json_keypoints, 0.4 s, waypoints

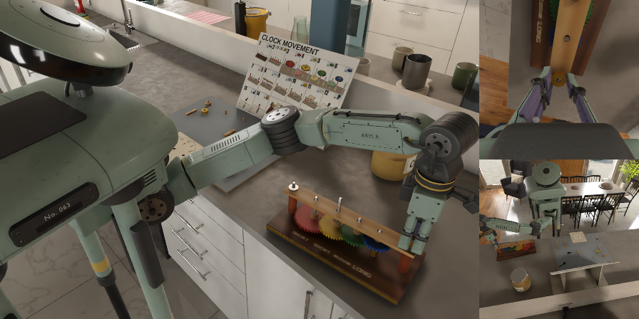R 479 -536 126, 1 0 -100, 98 18 1, 25. Base. Camera -116 -616 719, 59 54 -60, 65 -76 -5
{"arm": {"points": [478.1, -537.0, 245.6, 456.6, -540.5, 125.5, 500.9, -532.3, 125.8]}, "base": [0.0, 0.0, 0.000]}

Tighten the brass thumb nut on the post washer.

{"arm": {"points": [477.4, -537.6, 245.6, 449.3, -542.1, 125.5, 506.7, -532.0, 125.8]}}
